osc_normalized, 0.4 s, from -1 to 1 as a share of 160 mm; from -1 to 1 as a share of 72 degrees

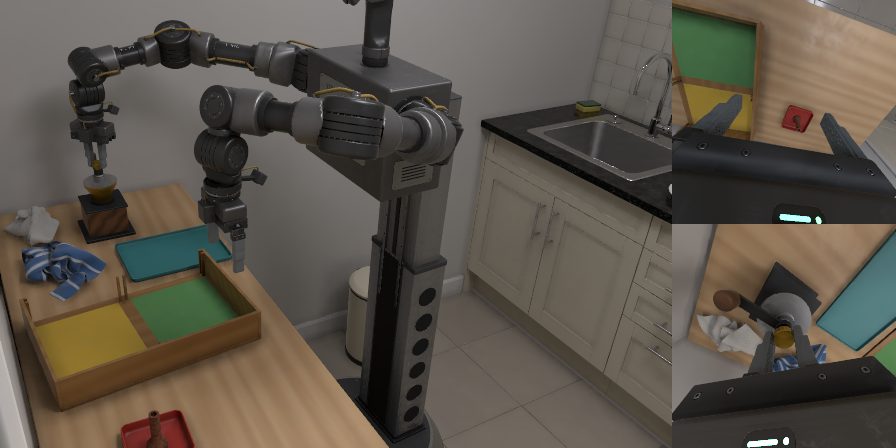R 599 -536 214, 0 0 -100, -70 72 0, 26. L 538 233 326, 0 0 -100, 0 100 0, 110. Base. Camera 957 1265 1010, -48 -73 -49, -85 52 5

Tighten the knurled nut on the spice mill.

[0.005, -0.002, -0.002, -0.003, -0.006, -0.704, 0.99, 0.000, 0.000, 0.000, 0.000, 0.000, 0.000, -1.00, 0.000, 0.000, 0.000]
